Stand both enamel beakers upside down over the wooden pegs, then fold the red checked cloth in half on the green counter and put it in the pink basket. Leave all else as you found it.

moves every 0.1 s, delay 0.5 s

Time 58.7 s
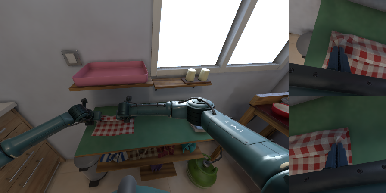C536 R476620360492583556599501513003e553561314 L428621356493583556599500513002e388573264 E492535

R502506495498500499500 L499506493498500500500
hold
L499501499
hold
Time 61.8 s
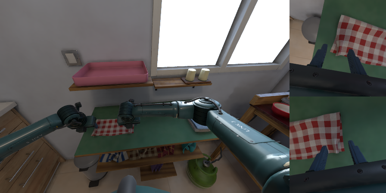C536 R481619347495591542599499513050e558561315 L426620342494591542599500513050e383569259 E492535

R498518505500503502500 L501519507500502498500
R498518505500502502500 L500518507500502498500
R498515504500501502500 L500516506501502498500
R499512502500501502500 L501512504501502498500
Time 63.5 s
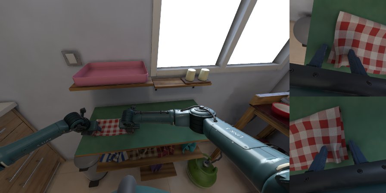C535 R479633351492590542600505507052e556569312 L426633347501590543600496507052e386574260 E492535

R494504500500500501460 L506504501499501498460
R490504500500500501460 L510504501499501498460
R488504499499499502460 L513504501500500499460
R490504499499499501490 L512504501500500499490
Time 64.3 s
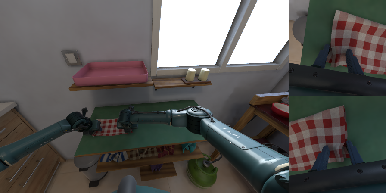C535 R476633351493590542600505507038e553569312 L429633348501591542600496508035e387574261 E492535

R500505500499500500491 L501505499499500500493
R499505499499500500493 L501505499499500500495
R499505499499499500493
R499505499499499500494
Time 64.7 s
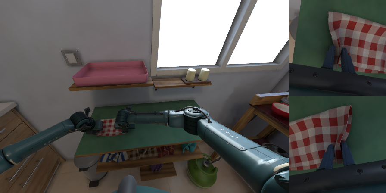C535 R473633351492590542600506507018e550570311 L432633348501590543600495508014e388575263 E492535

R499505499499500500494
R499505499499500500494
hold
R499503499 L503504499
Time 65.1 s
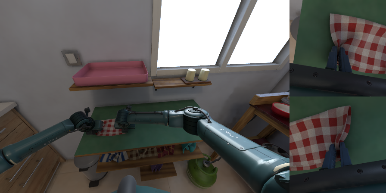C535 R473633351492590542600505507012e550570311 L432633348501590543600495508006e388575263 E492535

R499499498500499500500 L503500498500500500500
R499491497501499499500 L503492496500500500490
R500480497501498498500 L502480494501499501500
R500471496502498498500 L501470493502498502500
R501465495503498498500e505482506 L501465491502498503500
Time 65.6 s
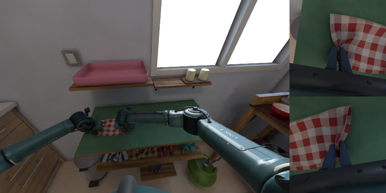C535 R473633351492590542600505507012e550570311 L432633348501590543600495508006e388575263 E492535

R502461493503498498500e505478507 L502461489503498503500
R504457490504498498500 L504457487504498502500
R507454486506499499500 L507454485505499502500
R510452483507499500500 L508451483506499502500
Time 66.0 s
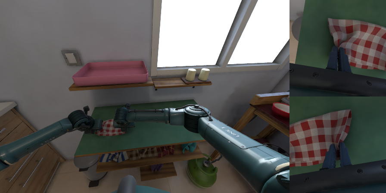C536 R473627349493590543599503510011e551568312 L433627345499590544600496509004e387574262 E492535

R512450482507500501500e513475505 L510450481507500501500
R512449481507500501500 L511450480507500501500
R512448482507500500500 L511448481507500501500
R511448485507501500500 L510447485507500501500
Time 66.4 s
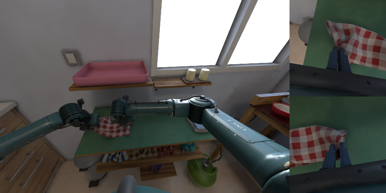C536 R475608345493587549599500513011e553559315 L434609340495587549599499512004e384568261 E492535

R510447490507501501500 L509447490507500501500
R510445496507500501500e507448497 L508445496507500501500
R509444500506500500500e511438494 L507444500506500501500
R508443503506500501500e510444489 L506444503506500501500e507467516
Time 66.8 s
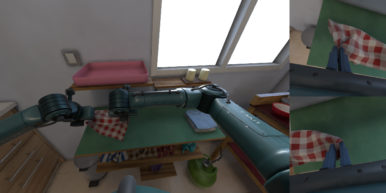C536 R480586337492581558599501514011e559549317 L439587332493581558599499512004e381562260 E492535

R507444506506500501500e510456488 L506444506506500501500e504457511
R507442507506500501500e508466488 L506443506506500501500e504452506
R507445508506500501500e507475490 L506445507506501501500e507459504
R506448510506500501500e505479491 L505448510506501501500e508463502
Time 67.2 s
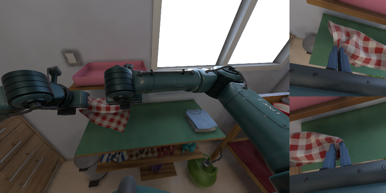C536 R485561333491574567599500513011e561533317 L442562328492574567599499512004e382553265 E492535

R504456516505500501500e503483492 L503456517505500500500e509471503
R501467525503500500500 L499467525504500500500
R498478534502500500500 L497479533
R496488541 L495489541
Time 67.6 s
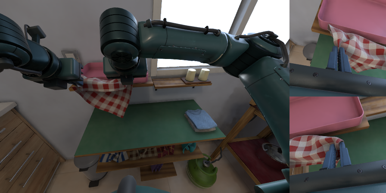C536 R488536336490567573599500513011e566513312 L445537330491568573599500512004e384536271 E492535

R495496545 L494495545
R494501545500500500500 L494501545500500500500
R494504544499500500500 L494504544499500500500
R494506543498500500500 L494507543498500500500
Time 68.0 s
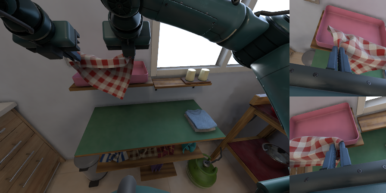C536 R489519345490563577599500513011e567506309 L445519339491563577599500512004e388523273 E492535

R495507543498500500500 L495508542498500500500
R495508542498500500500 L495508542498500500500
R495508541498500500500 L495509541498500500500
R495510538498500500500 L495511538498500499500
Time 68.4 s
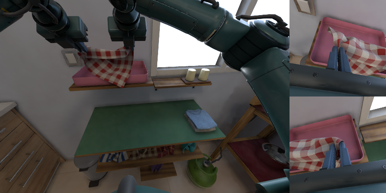C536 R487517364490564576599500513011e563508310 L443518358491564577599500512004e394522279 E492535

R495513531498500500500 L495515531497500499500
R496518522497500500500 L497519522496500500500
R498523512496500500500 L499523512496500500500
R500526501495500499500 L500526501495500499500
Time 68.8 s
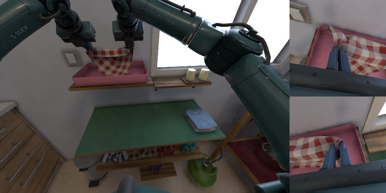C536 R484520383491567574599500513011e554511311 L441521377491567574599500512004e403522285 E492535

R501527492494500499500 L501527492495500499500
R502526484494500499500e516508506 L502525484494500500500
R502525480494500499500 L502523480494500500500
R503522478494500500500 L503521479494500499500
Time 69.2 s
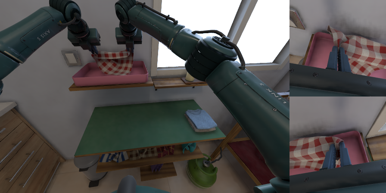C536 R483527395491571570599500513011e542515311 L439527389491571570599500512004e412522291 E492535

R502520478494500500500 L503520478494500499500
R503518478495500499500 L503517478495500500500
R503515479495500499500 L503515479496500500500
R502512482496500500500 L502512482496500499500
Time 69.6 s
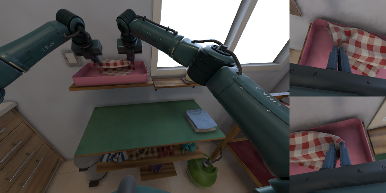C536 R483538391492576564599500513011e545519313 L440539385492576564599500512004e409527291 E492535

R501509486497500500500 L502509486
R501506491 L501506491498500500500
R501503495 L500503495
hold
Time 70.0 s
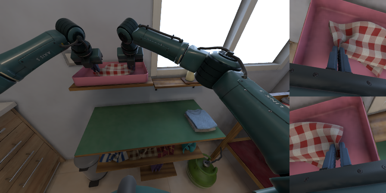C536 R485547381493581558599500513011e552523315 L441547375493581558599500513004e403531288 E492535

hold
L500500500
hold
R500500499499500500500 L500500499
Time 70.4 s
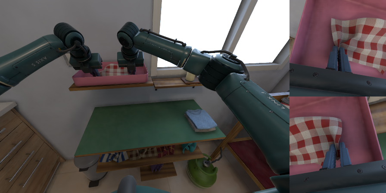C536 R485550376493583555599500513011e556525316 L441551370493583555599500513004e400533286 E492535

R501500498499501500500 L500500498499499500500
R501500496499503500500 L500500496498497500500
R502500494498505499500 L499500494498495500500
R503500493497506499500 L499500492497494500500
R504500493496506500500 L498500492497493500500
R504500494497506500500 L498500493497494500500
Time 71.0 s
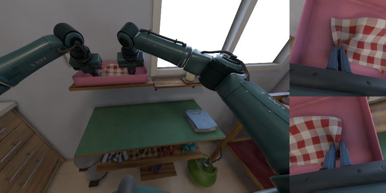C536 R485550375493583555599500513011e556525316 L441551369493583555599500513004e400533286 E492535

R503500496498504499500 L498500495498495500500
R502500497499503499500 L498500497498497500500
hold
L498500500500499501500
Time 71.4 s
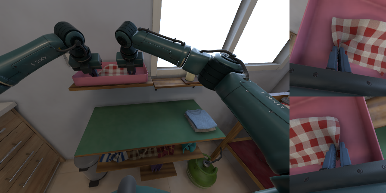C536 R486550373497585553600500506011e555524315 L441551367490585552598500519004e400532286 E492535

hold
hold
R502500501500500500539 L498500500500499500540
L498500500500499500540
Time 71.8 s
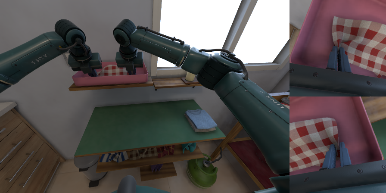C536 R487550370500587550600500500011e554524315 L441551364488587548597499526004e401531286 E492535

L499500500500500501540
L500500501500500501532
L500500501500500500500
L500500500
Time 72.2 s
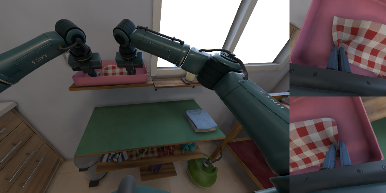C536 R487550370500587550600500499011e554524315 L441551364487587548597500526004e401531286 E492535

hold
hold
R500499500 L500499500
R501496500e501494499 L499496500
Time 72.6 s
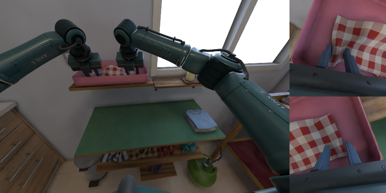C536 R487550371500587550600500499041e554524315 L441551364487587548596500527035e401531286 E492535

R502491500 L498492499e501500501
R504485499 L496486498500501500500
R506481498500498500500 L495481497500502500500
R508476497500497500500 L494475495500503500500
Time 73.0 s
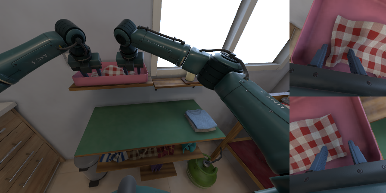C536 R487550371500587550600500499050e554524315 L441551364487587548596500526049e401531286 E492535

R507473495500497500500 L494473493500503500500
R506475494500496499500 L495475493500504500500
R505480495500496500500 L496480494500504500500
R504487497500497500500 L497487496
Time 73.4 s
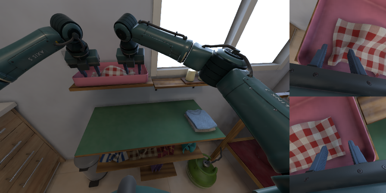C536 R489546370500587550600500500050e555522315 L439546364487587548597500525049e401531286 E492535

R502492498 L499493498500501500500
hold
hold
hold
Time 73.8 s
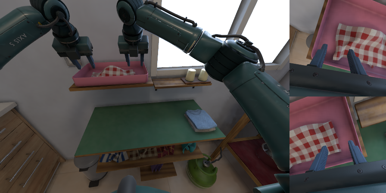C536 R492535368497587550600500506050e557517314 L437535361490587549598500520049e400526285 E492535

L500500500
hold
R499501503500500500460 L500501502500500500460
R497503507500499500460 L500503507500500500460
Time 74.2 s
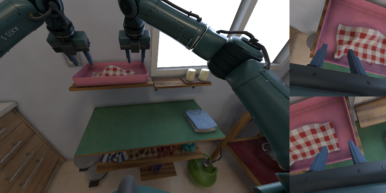C536 R492532367497587550600500508050e558515313 L437532360491587549598500519049e400524284 E492535

R494506513499499500460 L500506514499501500460
R490510520499499500460 L500510521499502500462
R487512525499498500500 L500512526499502500500
R486513527499498500500 L499512528499502500500
R487513525500498500500 L500513526499503500500
R489513523500498500500 L500514523
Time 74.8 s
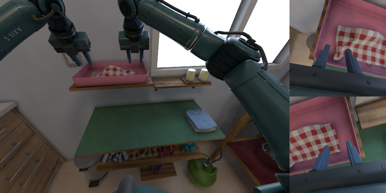C536 R491533370496587549600500508036e557515313 L437533362491587549598500518033e400524285 E492535

R492515519500498500500 L500516518500501500500
R495518512 L500518512500501500500
R498517506 L499516507
R499513503 L500512503
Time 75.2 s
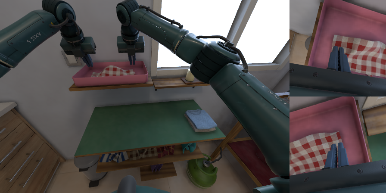C536 R486538380495588547599500511000e546517313 L436538374493588547599500515000e407525289 E492535

R499507502 L500508501
hold
R500501500
L500500500
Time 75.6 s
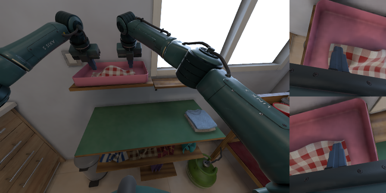C536 R483546387494588546599500513000e537520311 L436546381494588547599500513000e411527292 E492535

hold
hold
R500501500 L500501500
R500502500 L500502500
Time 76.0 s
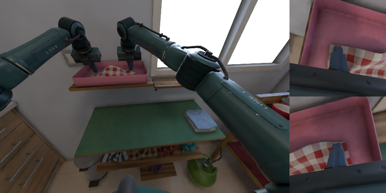C536 R482548388494588547599500513000e537522312 L436548381494588547599500513000e411529292 E492535

R500502500 L500502500
R500502500 L500502500
R500502500 L500502500
R500502500 L500502500
R500502500 L500502500
R501502500
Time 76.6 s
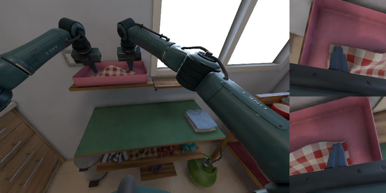C536 R482549388494588547599500513000e538523312 L436549381494588547599500513000e411529292 E492535

R500502500 L500502500
R500502500
hold
hold
